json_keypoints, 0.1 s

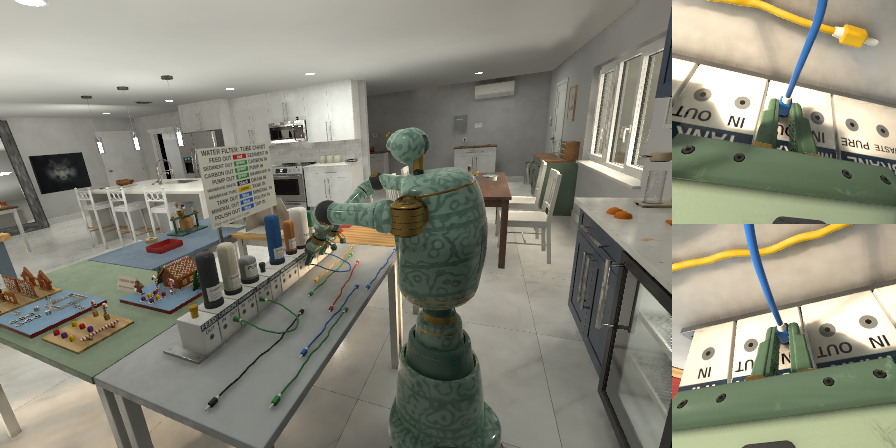R 614 -201 69, 48 -1 -88, 1 100 0, 13. L 614 -55 75, 48 -1 -88, 1 100 0, 13. Base. Camera -144 1162 654, 42 -86 -27, -91 -42 -8
{"right": {"points": [556.0, -199.6, 174.6, 613.6, -217.1, 69.5, 614.0, -184.2, 69.4]}, "left": {"points": [555.9, -54.7, 179.9, 613.8, -38.8, 74.7, 613.6, -71.9, 74.8]}, "base": [0.0, 0.0, 0.000]}

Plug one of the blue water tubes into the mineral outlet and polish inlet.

{"right": {"points": [557.8, -199.5, 172.9, 615.5, -222.4, 67.8, 616.0, -178.4, 67.7]}, "left": {"points": [556.8, -54.0, 179.1, 616.8, -32.6, 75.0, 616.4, -76.7, 75.2]}, "base": [0.1, 0.0, 0.000]}
